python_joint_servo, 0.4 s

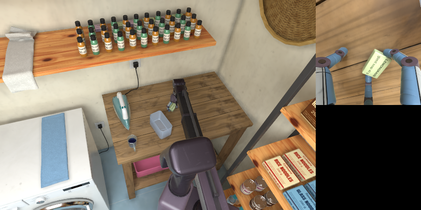R joints -35 175 154 0 -90 -49, 684 436 24, 1 -1 -100, 10 99 -1, 88, tips 0 -63 147, 44 22 147, -37 22 147. Torso joints 630. Camera -288 156 1250, 59 25 -77, 44 -90 4
arm.servo_j([-0.604, 0.175, 0.154, -0.008, -1.570, -0.863])
arm.gripper.move(0.088)
arm.move_thumb(0.000, -0.063, 0.147)
arm.move_index(0.044, 0.022, 0.147)
arm.move_middle(-0.037, 0.022, 0.147)
torso.move(0.630)

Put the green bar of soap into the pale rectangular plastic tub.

arm.gripper.move(0.073)
arm.move_thumb(0.000, -0.062, 0.147)
arm.move_index(0.035, 0.021, 0.146)
arm.move_middle(-0.027, 0.021, 0.145)
torso.move(0.674)
